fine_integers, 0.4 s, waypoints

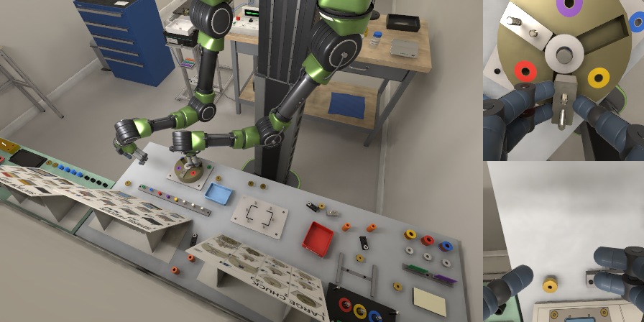R 521 -441 949, -1 0 -100, -17 98 0, 50, tips 0 -34 131, 12 33 132, -12 33 132. L 386 -200 938, 0 0 -100, -79 -62 0, 15, tips 0 16 145, 12 -15 147, -12 -15 146. Base. Camera 798 337 1808, -48 -32 -81, -50 86 -4
52103,-44101,94877,2729,-31228,-6,4981,0,-3407,13075,1151,3298,13191,-1151,3271,13193,38644,-19971,93813,-28217,13737,5,1453,0,1649,14479,1152,-1518,14681,-1152,-1510,14642,0,0,0

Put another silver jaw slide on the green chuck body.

52094,-44072,94886,2960,-31210,40,5034,0,-3452,13103,1152,3327,13199,-1151,3338,13203,38752,-19607,93501,-28215,13737,7,88,0,251,13961,1151,-270,14219,-1151,-412,14253,-32,16,1
